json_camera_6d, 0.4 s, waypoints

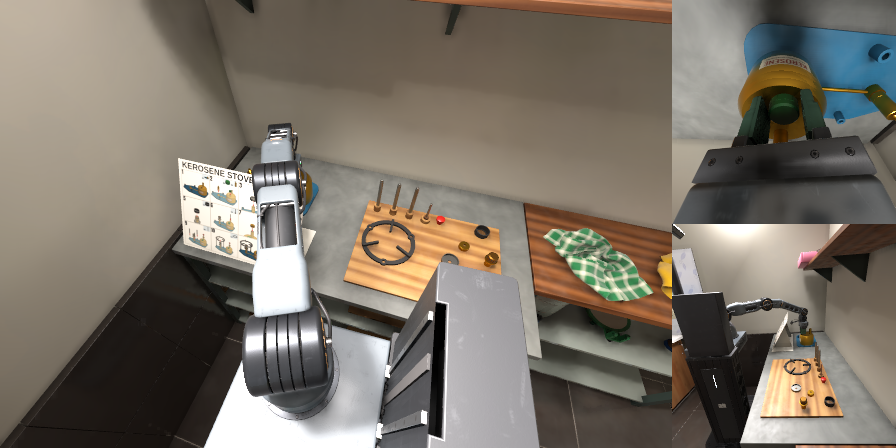R -165 -153 1016, 0 61 79, -100 -5 5, 40. Base. Head -75 52. Camera 835, 0 -61 -79
{"arm": {"position": [-0.165, -0.153, 1.016], "rotation": [-0.069, 0.787, -0.613, -0.998, -0.053, 0.045], "gripper": 0.040}, "base": [0.000, 0.000, 0.000], "head": [-1.308, 0.909]}

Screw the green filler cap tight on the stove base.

{"arm": {"position": [-0.164, -0.152, 1.017], "rotation": [-0.070, 0.787, -0.613, -0.998, -0.053, 0.045], "gripper": 0.030}, "base": [0.000, 0.000, 0.000], "head": [-1.306, 0.909]}
